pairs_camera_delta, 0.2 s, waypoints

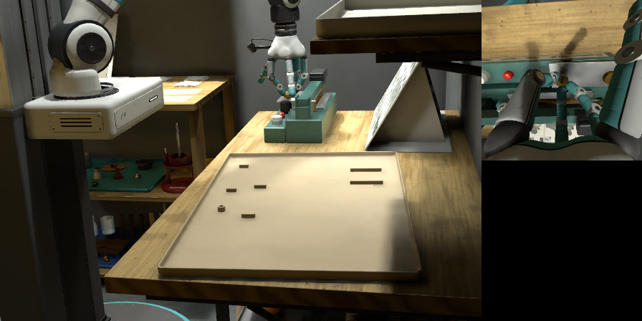R 131 -195 1838, 6 96 28, 94 -15 30, 15, tips 0 -16 147, 113 -37 129, 9 12 147, -9 12 146, -109 -35 133. Base. Camera 438, -6 -96 -29

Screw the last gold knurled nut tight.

position x=-1 y=+4 z=+1 rotation rx=+1.3 ry=+22.4 rz=+6.7 grip=-11 thumb thumb_x=+0 thumb_y=+6 thumb_z=-4 index index_x=-6 index_y=+1 index_z=+5 middle middle_x=-4 middle_y=-4 middle_z=-2 ring ring_x=+4 ring_y=-4 ring_z=-2 little little_x=+0 little_y=-1 little_z=+0
